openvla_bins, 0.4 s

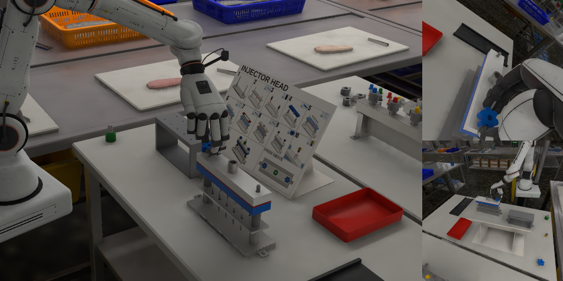R -3 12 1637, -4 88 46, 41 44 -80, 32, tips 22 37 176, 34 90 178, 9 90 177, -14 61 79, -31 59 72. Base. Camera 1811, 4 -89 -46

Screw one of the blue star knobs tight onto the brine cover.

127 129 127 125 179 156 32 128 128 128 128 128 128 128 128 128 128 128 128 128 128 128 128 128 128
